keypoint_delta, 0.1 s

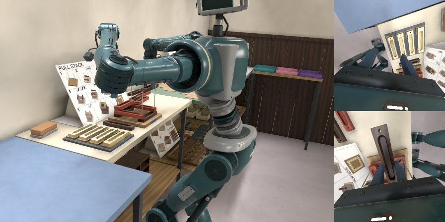R -71 340 1479, 0 100 1, 92 0 -39, 30. L -193 268 1028, 0 100 0, -61 0 79, 66. Base. Camera 493, 2 30 95, 100 -6 0

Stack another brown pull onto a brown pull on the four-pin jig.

R485475464509499497490499504 L500500500 B500500500
